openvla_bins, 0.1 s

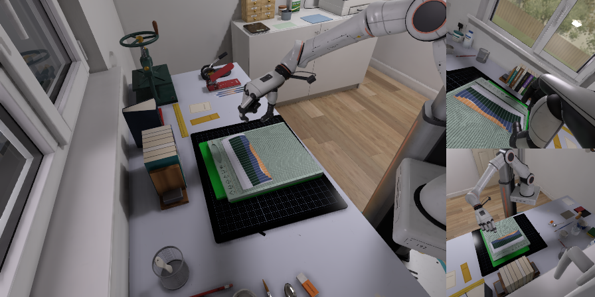R 121 -107 944, -17 83 54, -92 7 -39, 33, tips 22 28 160, 22 104 162, 9 62 106, -14 57 94, -31 55 84. Camera 731, -8 -73 -68

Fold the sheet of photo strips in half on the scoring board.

117 134 139 127 126 129 63 128 128 128 128 128 128 128 128 128 128 128 128 128 128 128
